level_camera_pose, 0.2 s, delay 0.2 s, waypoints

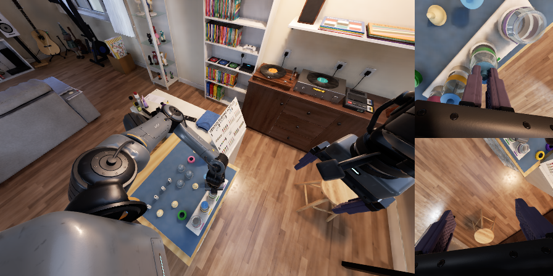R 253 312 97, 0 100 0, -42 0 91, 94. L 34 830 225, 0 100 0, 100 0 2, 13. Base. Camera 1737, 0 81 58, 100 0 0
R563578274500600500458500591094 L509708306500600500600500502013 B500500500

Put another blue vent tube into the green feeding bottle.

L509710306500600500600500502007 B500499500
